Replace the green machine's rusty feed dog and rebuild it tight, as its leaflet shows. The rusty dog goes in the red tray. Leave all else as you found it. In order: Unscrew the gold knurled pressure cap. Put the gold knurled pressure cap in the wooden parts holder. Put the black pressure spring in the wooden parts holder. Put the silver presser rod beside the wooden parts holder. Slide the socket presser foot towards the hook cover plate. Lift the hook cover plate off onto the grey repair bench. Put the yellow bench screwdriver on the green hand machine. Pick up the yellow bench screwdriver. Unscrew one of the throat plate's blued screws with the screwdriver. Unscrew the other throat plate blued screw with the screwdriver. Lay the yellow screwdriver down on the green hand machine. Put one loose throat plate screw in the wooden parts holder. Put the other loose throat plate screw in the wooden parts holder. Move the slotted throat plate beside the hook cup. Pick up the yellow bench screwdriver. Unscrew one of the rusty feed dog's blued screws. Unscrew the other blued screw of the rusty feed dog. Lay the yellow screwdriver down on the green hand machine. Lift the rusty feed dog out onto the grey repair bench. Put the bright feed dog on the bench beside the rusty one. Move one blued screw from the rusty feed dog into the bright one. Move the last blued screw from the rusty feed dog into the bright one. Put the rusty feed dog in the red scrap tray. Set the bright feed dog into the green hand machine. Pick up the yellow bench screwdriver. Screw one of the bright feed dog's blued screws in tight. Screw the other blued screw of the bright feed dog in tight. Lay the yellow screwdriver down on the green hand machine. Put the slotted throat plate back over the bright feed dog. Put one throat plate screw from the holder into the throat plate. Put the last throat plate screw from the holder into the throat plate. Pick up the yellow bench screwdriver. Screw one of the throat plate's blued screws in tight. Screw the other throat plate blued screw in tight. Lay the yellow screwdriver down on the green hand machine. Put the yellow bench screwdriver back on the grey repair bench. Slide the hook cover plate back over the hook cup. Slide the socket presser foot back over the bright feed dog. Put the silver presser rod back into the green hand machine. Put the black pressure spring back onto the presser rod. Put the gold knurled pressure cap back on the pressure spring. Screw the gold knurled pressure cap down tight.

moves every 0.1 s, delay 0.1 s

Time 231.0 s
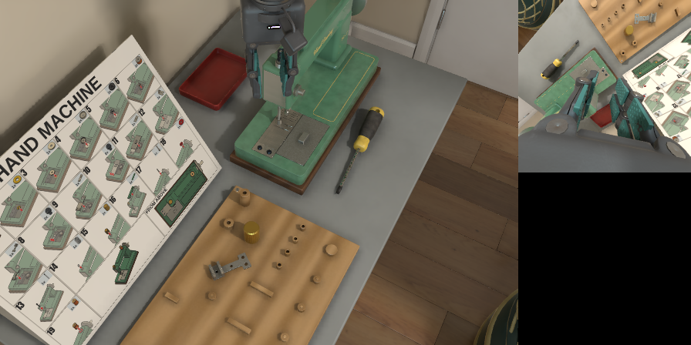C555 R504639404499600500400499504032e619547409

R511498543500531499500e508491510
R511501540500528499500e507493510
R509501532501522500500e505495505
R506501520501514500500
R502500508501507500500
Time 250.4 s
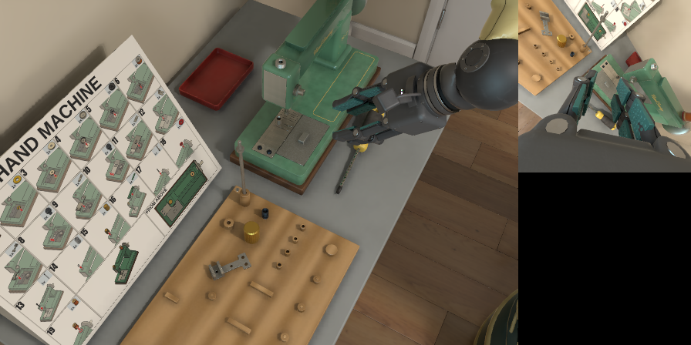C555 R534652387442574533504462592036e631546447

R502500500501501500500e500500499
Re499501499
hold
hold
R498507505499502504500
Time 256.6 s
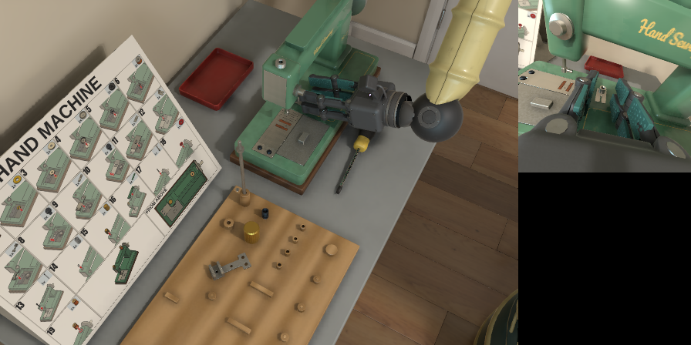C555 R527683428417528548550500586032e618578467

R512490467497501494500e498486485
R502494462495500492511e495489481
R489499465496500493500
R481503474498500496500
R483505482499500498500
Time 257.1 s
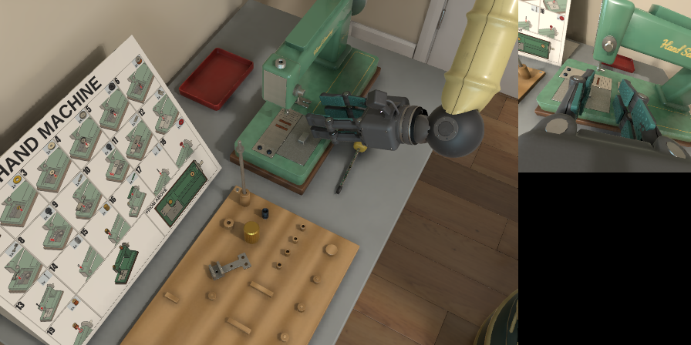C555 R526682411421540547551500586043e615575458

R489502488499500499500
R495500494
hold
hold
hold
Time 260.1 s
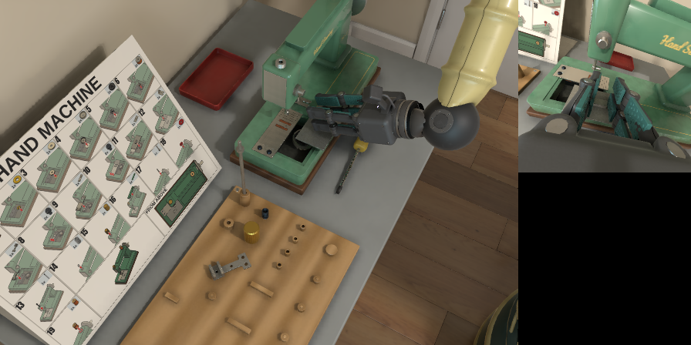C555 R530682421421541546551500586023e622573468

R527499545500500500500e532494536
R526499545e534495535
R526500545e534497534
R524500543
R518502535
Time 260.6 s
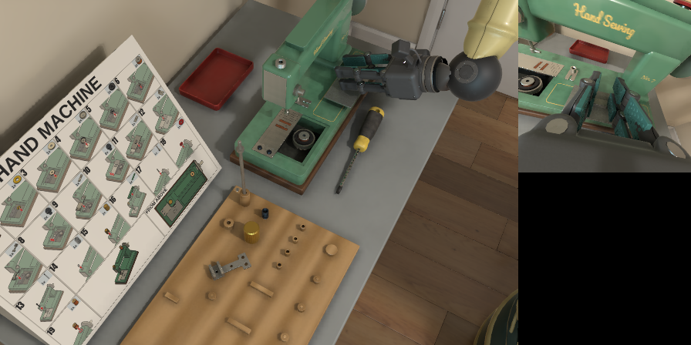C555 R545682446421541546550500586023e641571488

R511504527
R505505514
R501504504
R500504499
R500504499500500500514
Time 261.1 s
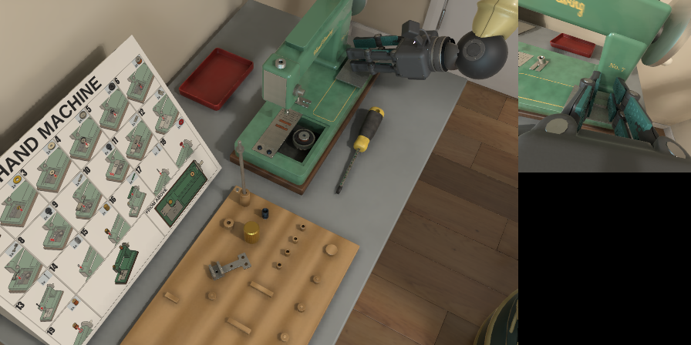C555 R549684456421541546551500586023e646572494

R500502499500500500512
hold
hold
hold
hold
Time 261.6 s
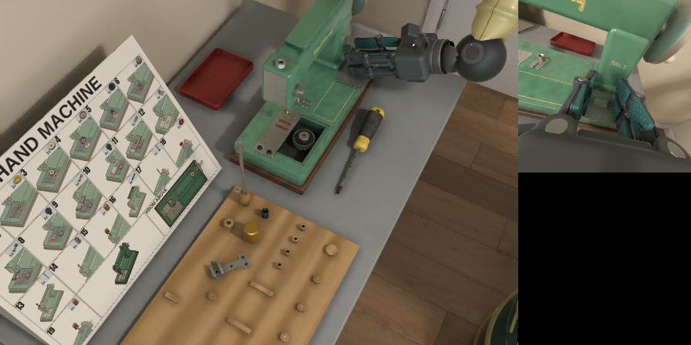C555 R549685456421541546551500586036e645573494

R507493495500500500504
R514487490501499498507e508485496
R514485486504493490500e512470489
R509487483507487482500e514459480
R504489483508484476500
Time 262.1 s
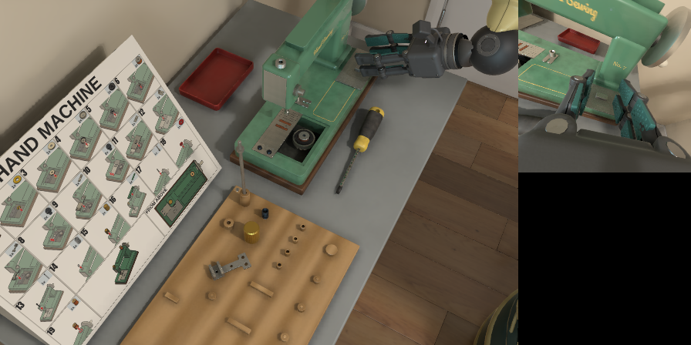C555 R554679450423550541541488591042e650561489

R501493484508483473500
R499494485508481473500
R499495485507481474504
R500496487505483478500
R499498488504485482500e492466435
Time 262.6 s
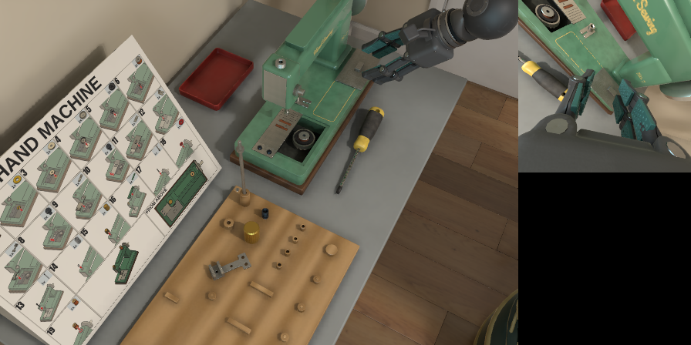C555 R555677442442577527497465594047e652536461

R499500490503486484503e490474437
R499501491502487486500e491482447
R499501492502488489500e493492468
R499501493501488490500e498503504
R500503494501488490500e502512533
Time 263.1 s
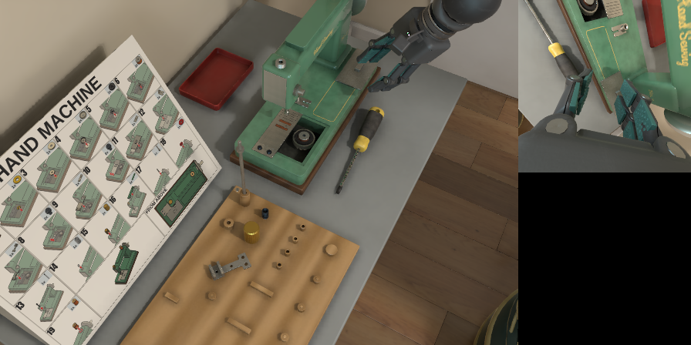C555 R554677437458589518465466587050e648529442

R500504494501487489505
R501507491500484486500
R500507488499480484504
R500510488498477483500
R500511486497474481503
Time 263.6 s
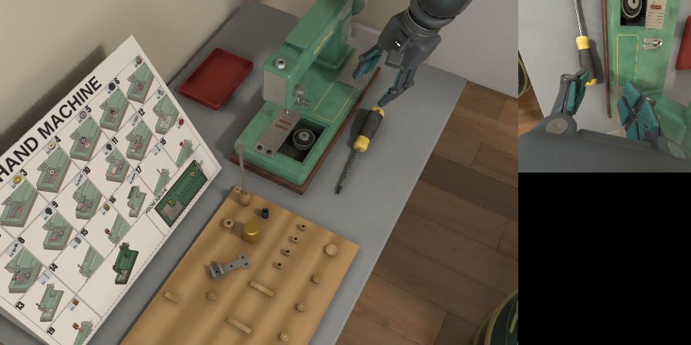C555 R554681432479598507431480570059e647546470

R499510486497476482500
R499509489498480485500
R500506493499487491500
hold
hold
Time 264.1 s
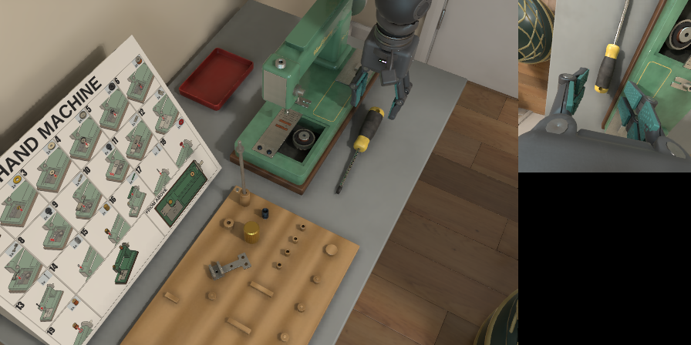C555 R554685427500600500411500546062e640560478

hold
hold
hold
R500510500500500500495e496502497
R500521500500500500489
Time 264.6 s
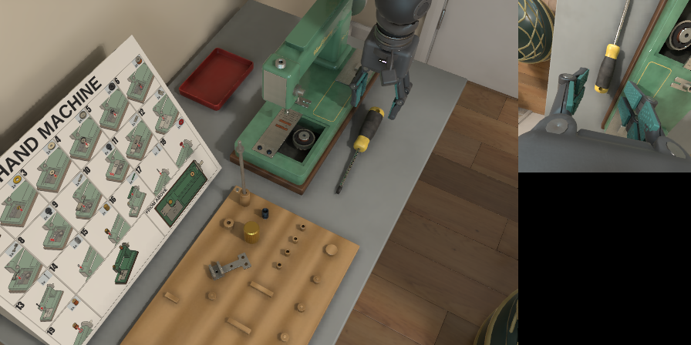C555 R554686428500600500411500546061e639560477

R500527499500499500500
R500527500
R501523500
R500517499
R500509499
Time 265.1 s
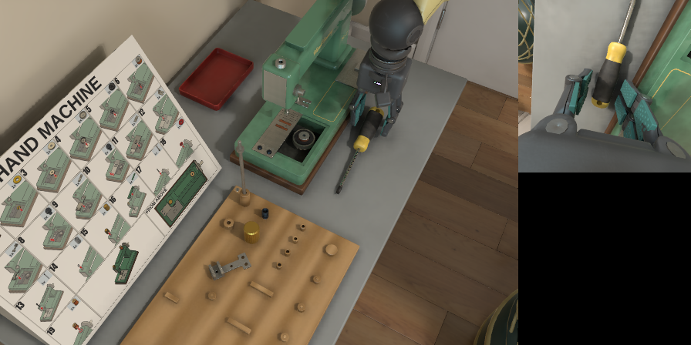C555 R554699428500600500411500545051e633567477

R500502500500500500503
R500499500500500500503
R500499499500500500469
R500500499
hold
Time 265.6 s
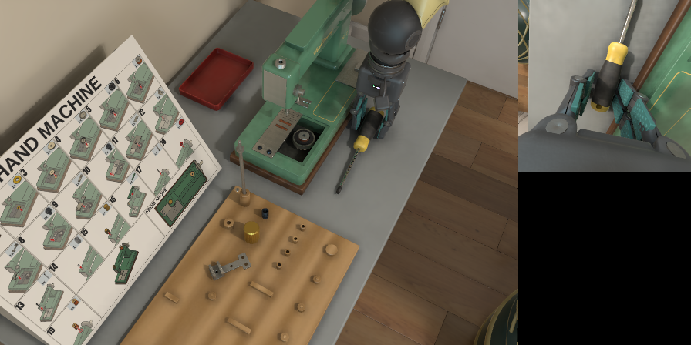C555 R554700427501600500411500545032e633567477

hold
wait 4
R500488500
R502477499500503500500e509486498
R509473494500513500500
R516475490500524499500
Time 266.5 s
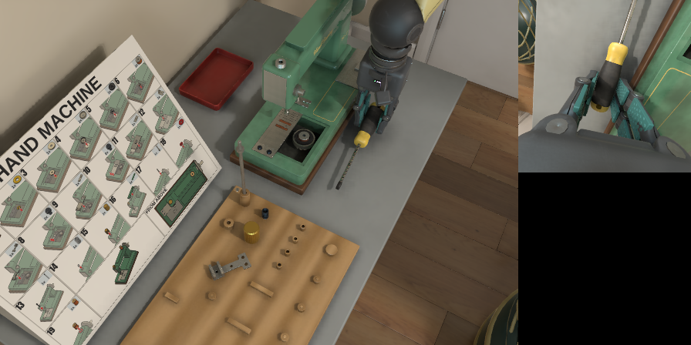C555 R555694427500600500413500549032e636561476

R520480487500531499500
R520484487500534499500e511469478
R518487489500535500500e509471475
R514489490500535500500e508474476
R509492493500534499500e504479476
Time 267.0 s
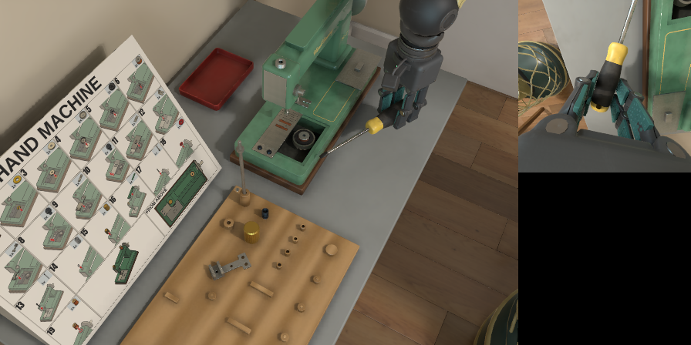C555 R565684421500600500458500591032e642545464

R504495497500534499500e502483476
R498498499500534500500e499487476
R494500502500534500500
R488501505500534500500e494498487
R482502509500531500500e491505496
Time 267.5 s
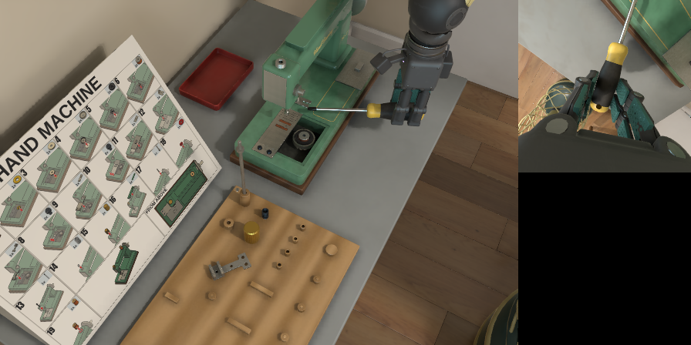C555 R565683420501600499517500599032e642539453

R472504516500522500500e487513504
R463504520500512501500e485524518
R466505519500505501500e487525520
R475505515
R487506507
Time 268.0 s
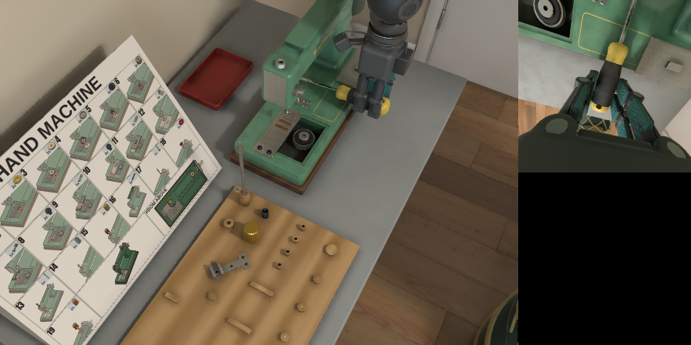C555 R548685429501600499551501586032e634550459

R496507501501499501517
R500505500
R500502500500500500500
hold
hold
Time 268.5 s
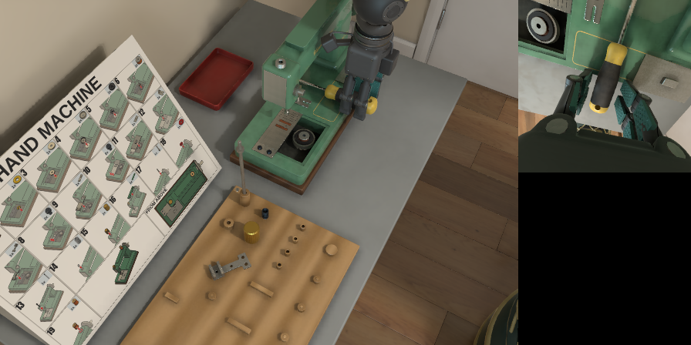C555 R546688431501600499551501586050e632552459

hold
R504489498
R507479496501499501500
R512476493505493504500
R516479490510487507504
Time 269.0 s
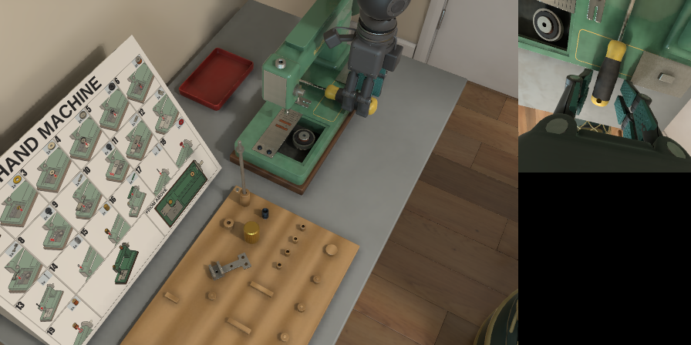C555 R548682429499600501549500587050e637545457

R517487489515482511500
R516494490517478513500
R514498491517479512497e509470438
R512499493516481511500e507477443
R510500494515483510500e504484446
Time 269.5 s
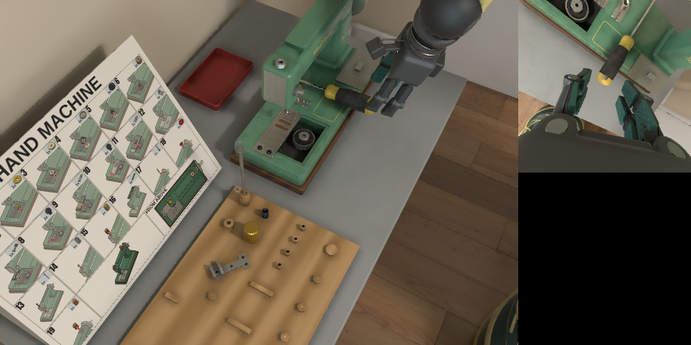C555 R557677424473593524517480597051e644528427

R509500495514485508500e501490451
R508501495514487507500e499495458
R507502496515487507500e496501484
R506505497519485508500e489508503
R505506498523484510504
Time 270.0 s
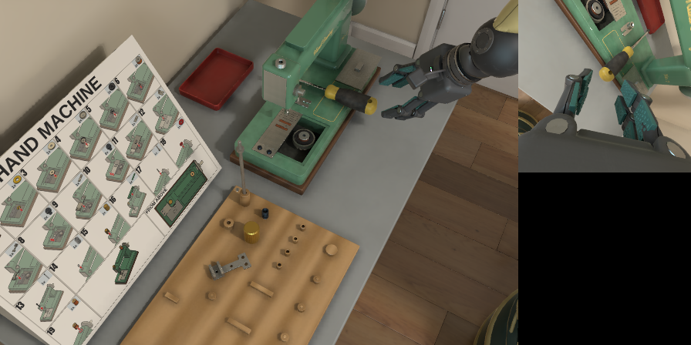C555 R561677422451579538495454589051e642526413

R502507498526484510500
R500509497529485510497
R499512499530487509500e458536473
R498513501530488509500e454545495
R497513503531489510500e452552503
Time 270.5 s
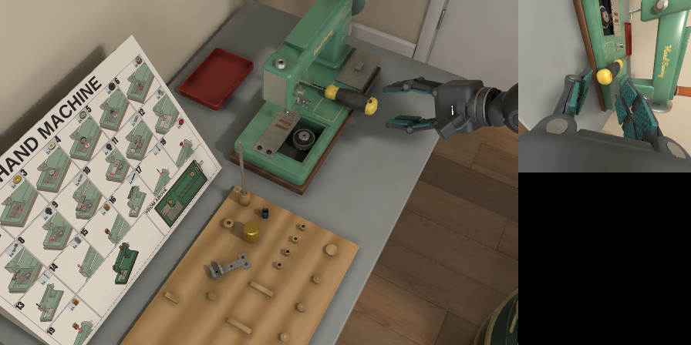C555 R562682421427544553486415551051e623542401

R497512502531490510500e454556506
R498510500527491508500e462551509
R498509501521493507500e471543511
R499505501512496504500e484526508
Re494510503
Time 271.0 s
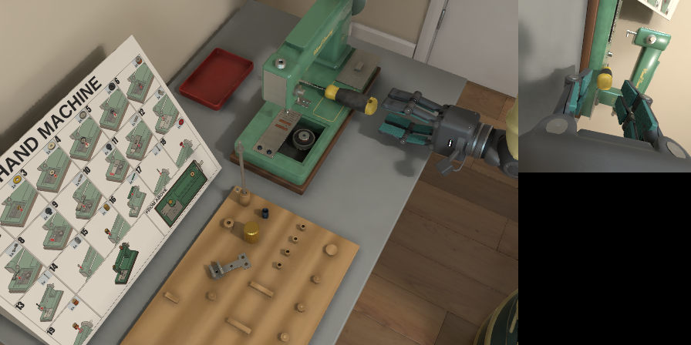C555 R561688421414508551494400506051e606565406

hold
R501500501
hold
hold
R500499501
